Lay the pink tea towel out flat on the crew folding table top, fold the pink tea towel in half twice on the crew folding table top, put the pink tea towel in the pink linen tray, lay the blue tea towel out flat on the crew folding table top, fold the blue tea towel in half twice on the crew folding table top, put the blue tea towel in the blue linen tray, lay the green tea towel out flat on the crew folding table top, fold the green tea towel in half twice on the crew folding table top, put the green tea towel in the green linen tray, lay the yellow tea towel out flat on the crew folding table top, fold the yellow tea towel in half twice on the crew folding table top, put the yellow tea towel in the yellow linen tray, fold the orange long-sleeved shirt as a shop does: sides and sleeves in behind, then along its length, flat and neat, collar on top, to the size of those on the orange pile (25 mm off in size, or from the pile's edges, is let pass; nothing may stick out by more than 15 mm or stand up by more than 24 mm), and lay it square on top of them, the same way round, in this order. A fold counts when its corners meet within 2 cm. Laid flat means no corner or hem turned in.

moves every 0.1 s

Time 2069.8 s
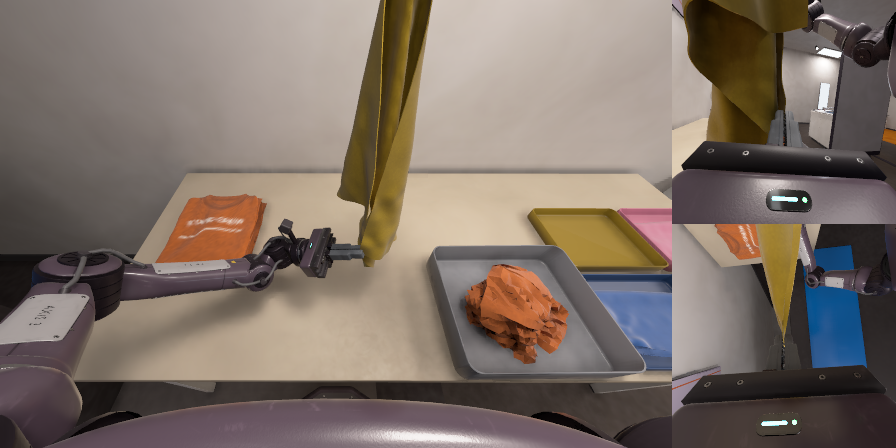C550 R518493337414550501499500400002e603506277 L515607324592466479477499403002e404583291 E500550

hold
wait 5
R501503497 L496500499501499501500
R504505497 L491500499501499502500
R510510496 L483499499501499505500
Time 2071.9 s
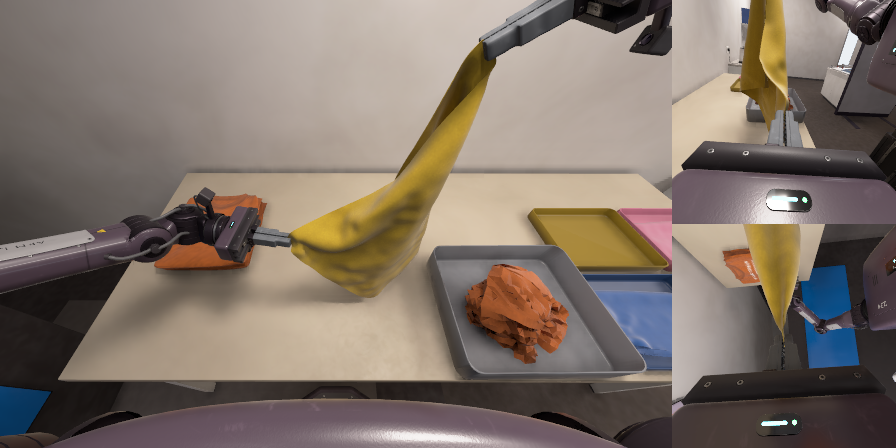C550 R542520333416554500500500400002e620521264 L476597325599509488488497401002e375550266 E500550

R515529494500500499500 L475484501501498508500
R515529493 L475483501501498508500
R516529493500500499500 L474483500501499509500
R515529493 L474483499501499509500
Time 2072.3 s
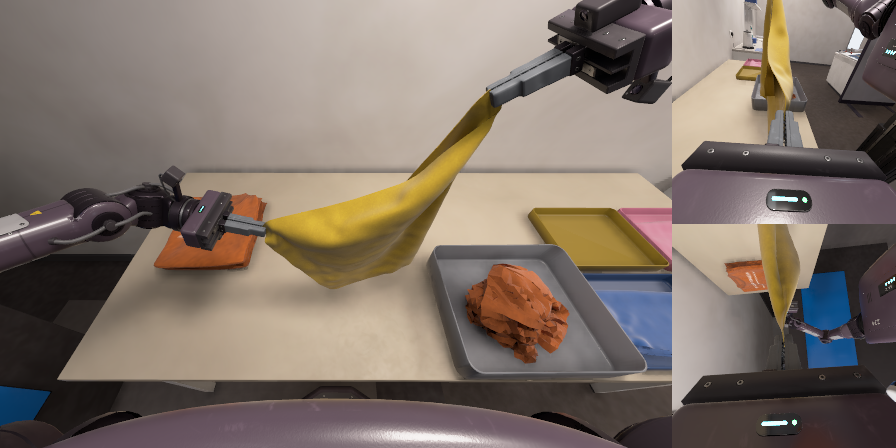C550 R549532331416554501499500400002e625527260 L465589326597522491491497400002e371547256 E500550

R514529493500500499500 L474483500501499509500
R512529494 L477483501501498509500
R509530495500500498500e504506493 L480483501501498509500
R506532495 L482483500501498510500
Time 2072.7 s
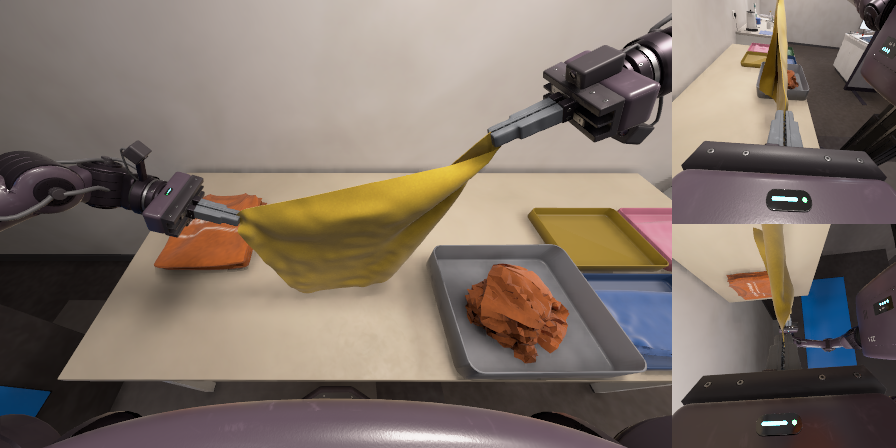C550 R554545329417556501499500400002e628533256 L454582326594535494495498400002e370546250 E500550

R503532495 L484483500501498510500
R503534495500500499500 L486483500501498510500
R504533495 L487483501501498510500
R503532495500500499500 L487483501501499510500
